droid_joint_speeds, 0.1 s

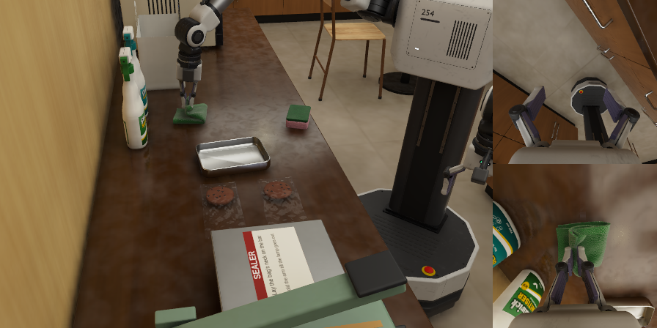R joints 122 35 63 -26 -51 125, 623 -579 908, 6 -8 -99, -62 78 -10, 7. L joints 124 0 68 0 -56 0, 679 247 958, 0 0 -100, 0 -100 0, 96. Torso joints 634. Camera 1554 307 1556, -67 -48 -56, -59 81 1

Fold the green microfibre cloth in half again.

[-0.04, -0.01, -0.09, 0.05, -0.05, -0.05, 0.94, 0.00, 0.00, 0.00, 0.00, 0.00, 0.00, 0.00, 0.000]
